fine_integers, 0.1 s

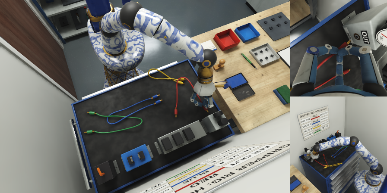R 661 264 39, 50 -2 -87, 42 -87 26, 2, tips 0 -9 134, 6 4 128, -8 8 135. Base. Camera 767 -82 786, -33 13 -94, 40 92 -1
66067,26403,3858,28012,7288,7385,236,0,-893,13407,627,396,12811,-762,820,13485,0,0,0

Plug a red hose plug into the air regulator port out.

66430,26415,3954,28002,7304,7439,0,0,-190,12908,550,314,12852,137,-81,12785,5,3,0
